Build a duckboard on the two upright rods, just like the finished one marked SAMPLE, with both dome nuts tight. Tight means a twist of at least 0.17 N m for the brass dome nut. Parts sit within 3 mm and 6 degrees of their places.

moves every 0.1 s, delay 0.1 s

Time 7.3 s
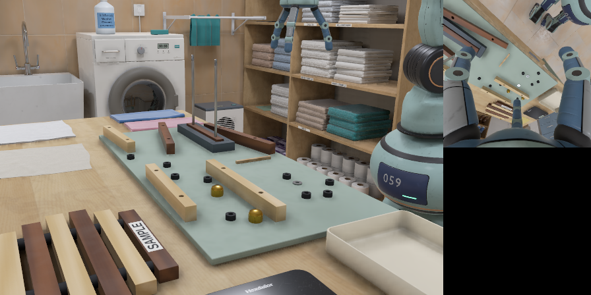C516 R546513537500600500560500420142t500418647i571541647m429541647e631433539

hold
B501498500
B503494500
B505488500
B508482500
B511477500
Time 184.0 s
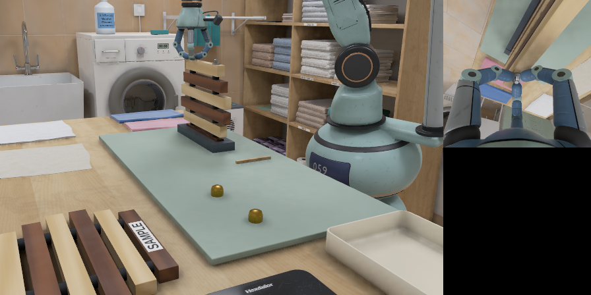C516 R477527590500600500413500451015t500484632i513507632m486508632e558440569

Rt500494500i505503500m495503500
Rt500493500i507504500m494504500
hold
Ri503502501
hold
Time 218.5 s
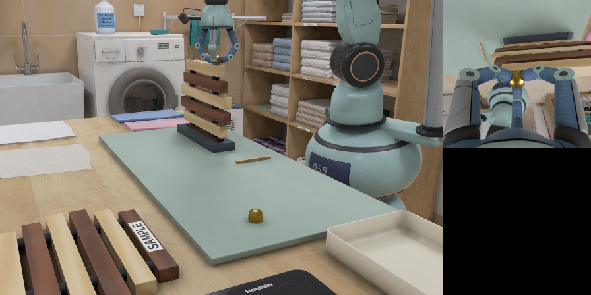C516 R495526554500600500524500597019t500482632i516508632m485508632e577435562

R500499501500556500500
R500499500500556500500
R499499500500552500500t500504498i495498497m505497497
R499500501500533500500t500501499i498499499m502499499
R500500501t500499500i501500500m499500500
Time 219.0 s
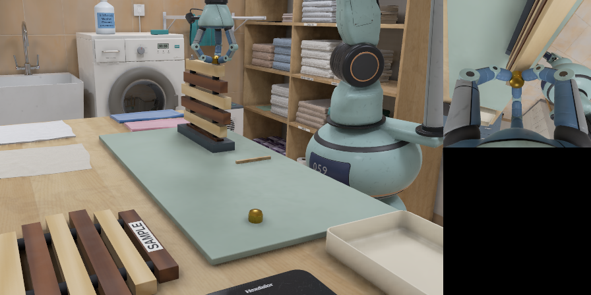C516 R495526554500600500594500534020t500482632i515509632m484508632e577435562

Rt500497500i503501500m498501500
Rt500495500i504502500m497502500
hold
Rt500498500m498501499
Ri502501500m498501500
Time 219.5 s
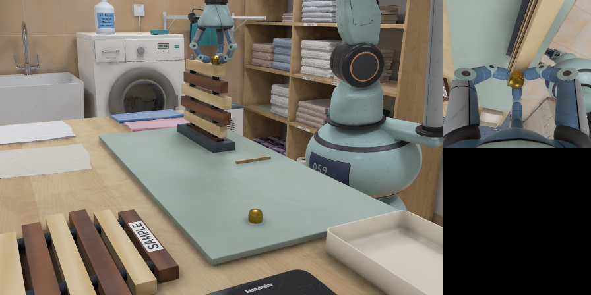C516 R495526555500600500595500530029t500476632i520511632m481510632e577435562

Ri501501500
hold
Rm500501500
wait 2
R500500499500478500500
R500499499500455500500
R500499500500446500500
R500500501500446500500
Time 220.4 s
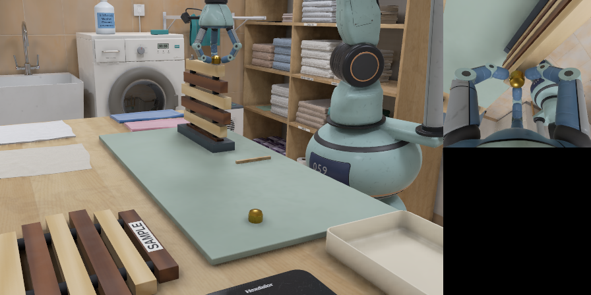C516 R495526554500600500574500567031t500476632i520511632m480512632e577435562

R500500500500446500500
R500500500500445500500
R500500500500446500500
R500500500500446500500
R500500500500445500500
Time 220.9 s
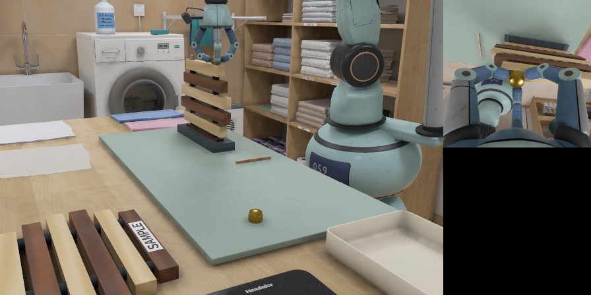C516 R495526554500600500481500598031t500476632i520511632m480512632e577435562

R500500500500445500500
R500500499500445500500
R500500499500446500500
R500500500500445500500
R500500500500446500500
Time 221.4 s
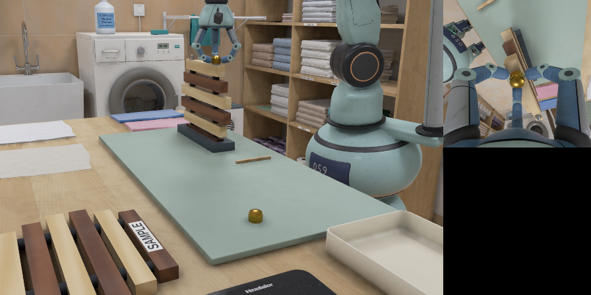C516 R495526554500600500406500534031t500476632i520511632m480512632e577435562

R500500500500446500500
R500500500500445500500
R500500501500446500500
R500500500501446500500
R500500500501445500500
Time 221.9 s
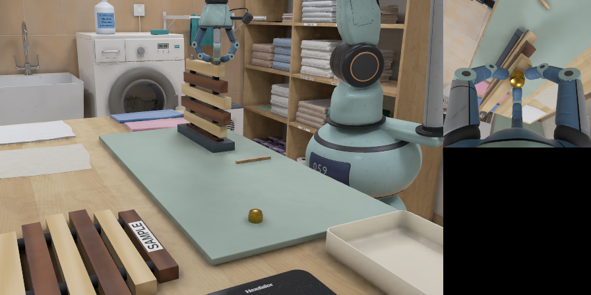C516 R495526554500600500421499438031t500476632i520511632m480512632e578435562

R499500500500445500500t500505500i496498500m504498500
R499501500500446499500
R500501500500450500500t500504500i496498500m504498500
R500500499500468500500t500503500i496498500m504497500
Rt500498500i500499500m500499500
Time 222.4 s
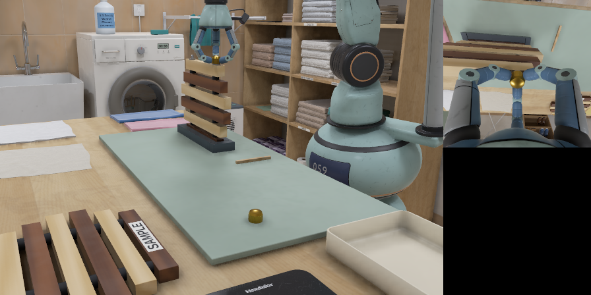C516 R495526554500600500506500400023t500481632i517510633m483510632e577435562

R500500500t500504497i493496495m507496495
R500500500500500500500t500509494i488492491m512494491
Rt500510494i487492490m513494491
hold
Ri488493492m511494493
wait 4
R500498500500522500500
